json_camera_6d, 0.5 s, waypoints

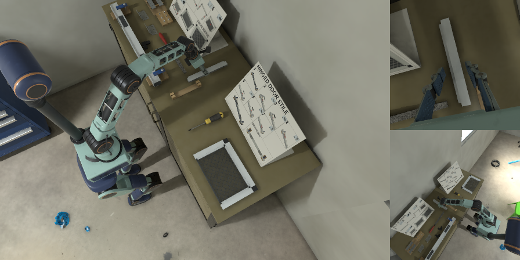R 46 -342 1534, 33 19 93, 46 83 -33, 55. Base. Camera 1355, -1 -37 -93
{"arm": {"position": [0.046, -0.342, 1.534], "rotation": [0.828, -0.530, -0.184, 0.457, 0.827, -0.327], "gripper": 0.055}, "base": [0.000, 0.000, 0.000]}

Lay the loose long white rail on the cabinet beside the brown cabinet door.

{"arm": {"position": [0.063, -0.339, 1.563], "rotation": [0.828, -0.530, -0.184, 0.457, 0.827, -0.327], "gripper": 0.055}, "base": [0.000, 0.000, 0.000]}
